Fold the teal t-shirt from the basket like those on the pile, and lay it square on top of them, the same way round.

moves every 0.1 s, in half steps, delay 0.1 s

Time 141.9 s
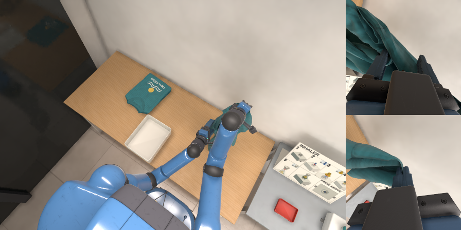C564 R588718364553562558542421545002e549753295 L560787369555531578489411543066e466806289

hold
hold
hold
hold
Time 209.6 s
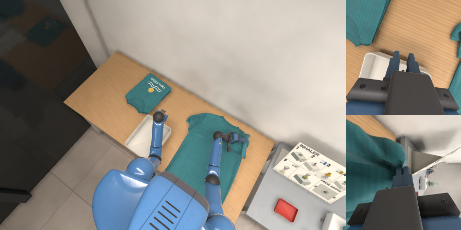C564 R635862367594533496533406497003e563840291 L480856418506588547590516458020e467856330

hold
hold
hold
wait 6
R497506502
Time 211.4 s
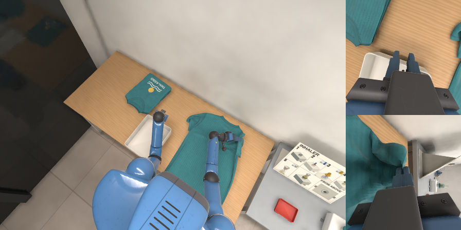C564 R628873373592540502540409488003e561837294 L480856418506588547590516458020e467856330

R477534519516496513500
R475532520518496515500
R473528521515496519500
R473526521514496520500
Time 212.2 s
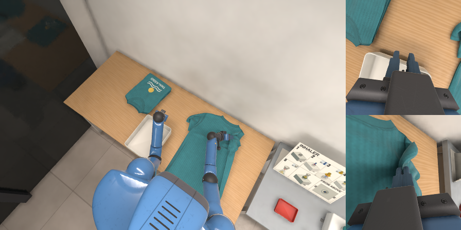C564 R617886382578560518562427471003e559838293 L480856418506588547590516458020e467856330

R487512509508498511500
R492506506
hold
R500498500501500502500
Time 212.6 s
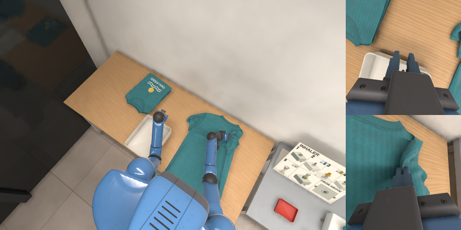C564 R614888384573564522568433469003e559839293 L480856418506588547590516458020e467856330

hold
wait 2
R500500500500500500518
hold
hold
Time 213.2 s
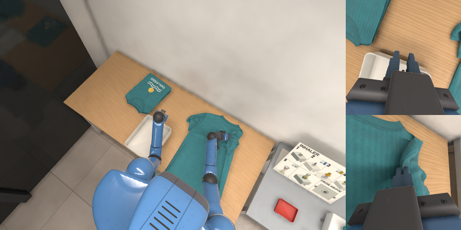C564 R614888384573564522568434468003e559839293 L480856418506588547590516458020e467856330

hold
hold
hold
hold
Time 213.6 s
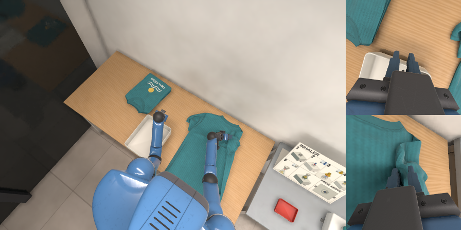C564 R614888384573564522568434468021e559839293 L480856418506588547590516458020e467856330

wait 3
R493492500
R483484500
R478472496
R479460488
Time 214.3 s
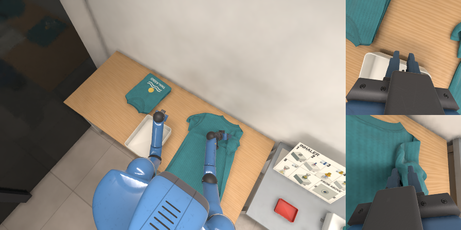C564 R612886384573565523568434468021e558839292 L480856418506588547590516458020e467856330

R486450480505502507500
R492444474510502515500
R504440468514502520500
R516442460515502521500
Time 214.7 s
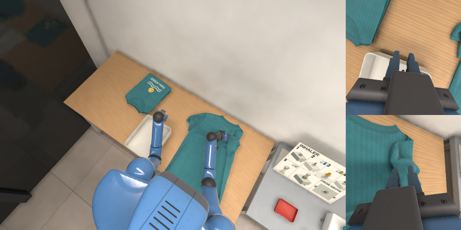C564 R609874380568568526573441465021e557844287 L480856418506588547590516458020e467856330

R523452450515500521500
R529466441512498524500
R535484431502492523500
R540498428493484522500
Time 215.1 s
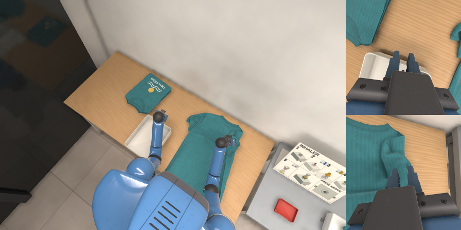C564 R614865368555576533582458461021e561850278 L480856418506588547590516458020e467856330

R543506429491482521500
R546508429489484520500
R546510429490486517500
R547510431490486517500
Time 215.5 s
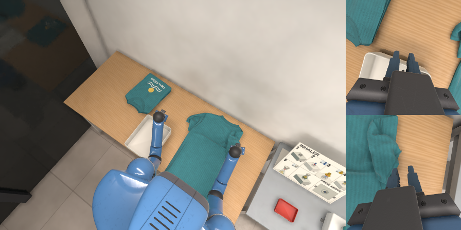C564 R623866352538586534592469475021e568853270 L480856418506588547590516458020e467856330

R548510432491486516500
R546512433491488516500
R537512445494490512500
R527510462496494508500
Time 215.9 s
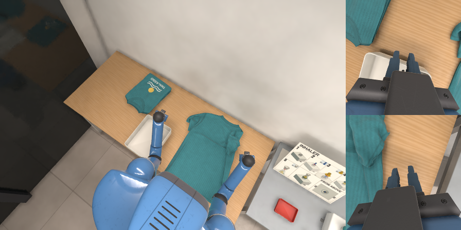C564 R633869337524592532597479486021e575854264 L480856418506588547590516458020e467856330

R515506480
hold
hold
hold
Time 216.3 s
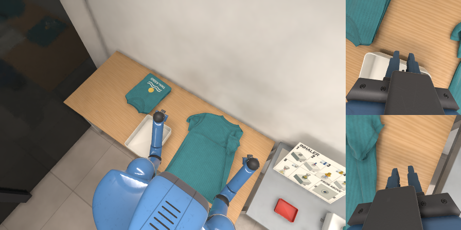C564 R636870333522593531598481488021e577854262 L480856418506588547590516458020e467856330

R486500490498500501522 L519502499502500499516
R470502482500500503500 L543506499500500497500
R456506475501502504500 L569510498499500496500
R443508471502502506500 L587512498501500494500
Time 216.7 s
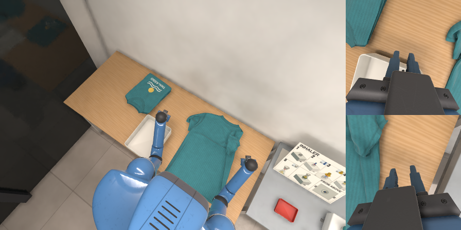C564 R631870331520593530598483488037e575855261 L487857418507588547590515459020e469856330

R437510466502502506500 L592514499501500494500
R437508466502502506500 L592516499501500494500
R437508466500502507500 L594516498501500494500
R440510466500502507500 L597514498501500494500
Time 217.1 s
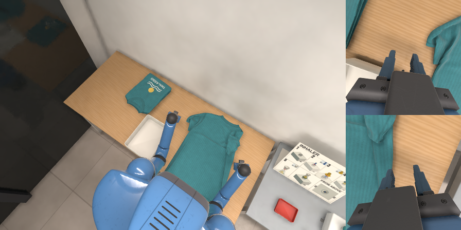C564 R617872324517593531598487486043e567860253 L507861417510588547590511459036e475856329

R438510468500502507500 L597514498501500494500
R437510466500502507500 L594518498501500494500
R436510464502502506500 L594518498501502494500
R437510466502502506500 L592518499500502493500
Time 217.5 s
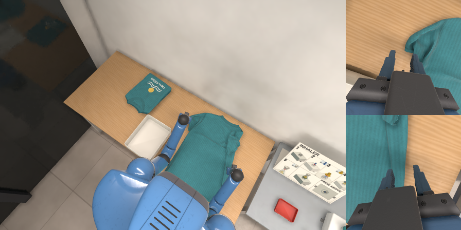C564 R603875316513594532598492484043e559863244 L528865417513587548591508459036e483854330

R437508466500502507500 L593516501501500492500
R437508466500504507500 L594514502503500493500
R435510467502504506500 L596512501501500494500
R435510467502502506500 L594512502501500494500
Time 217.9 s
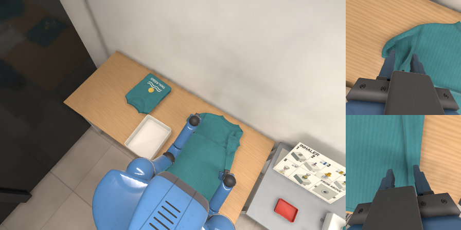C564 R589876309510594532598496481043e551864233 L549869417517586548591504459036e491850331

R437508466501502509500 L593514501501500494500
R441506468501502509500 L589514498501502494500
R450506474 L574512497501502494500
R463506482501500504500 L553506499501500494500
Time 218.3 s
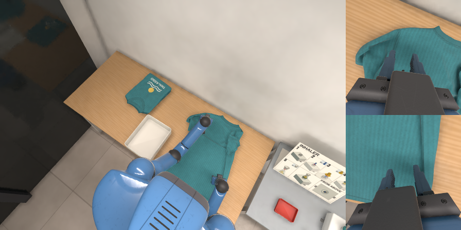C564 R576878302506594533598501480043e545864221 L569872416521585548591501459036e501844334

R480504492 L527502500
hold
hold
hold
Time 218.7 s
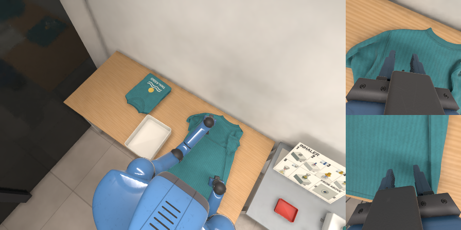C564 R572879300504594534598503480043e543863216 L574873416522585549591500459036e505842334

hold
B500500499
B498500491
B495499477
B492499461
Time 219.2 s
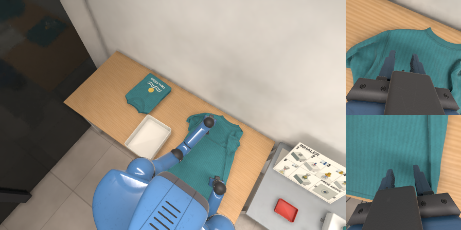C564 R573879300504594533598503479043e543863216 L576873415523585548591500458036e506842334

B490499448
B488498438
B487498433
B487499433
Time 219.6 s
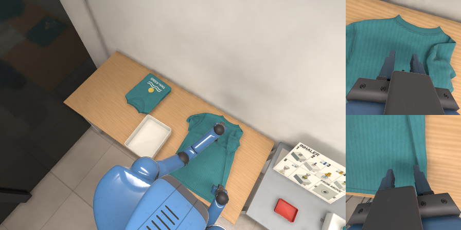C564 R578879283509594532593503464043e536863205 L598873397530585544583500445036e517842327

B488499437
B490499446
B493499459
B495499474
